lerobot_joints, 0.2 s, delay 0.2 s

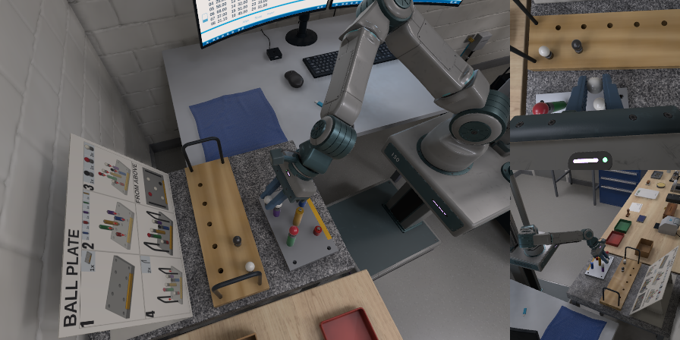R joints 58 58 84 110 86 -54 64, 655 -35 1040, 59 -3 -81, -5 -100 0, 21. Torso joints 549. Camera 793 221 1643, -20 -49 -85, -92 40 -2
{"j1.pos": 57.9, "j2.pos": 57.7, "j3.pos": 83.6, "j4.pos": 110.3, "j5.pos": 85.6, "j6.pos": -53.5, "j7.pos": 64.4, "grip.pos": 19, "t1.pos": 549.5}

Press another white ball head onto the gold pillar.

{"j1.pos": 60.0, "j2.pos": 53.6, "j3.pos": 88.4, "j4.pos": 118.5, "j5.pos": 87.6, "j6.pos": -53.7, "j7.pos": 68.8, "grip.pos": 0, "t1.pos": 549.8}
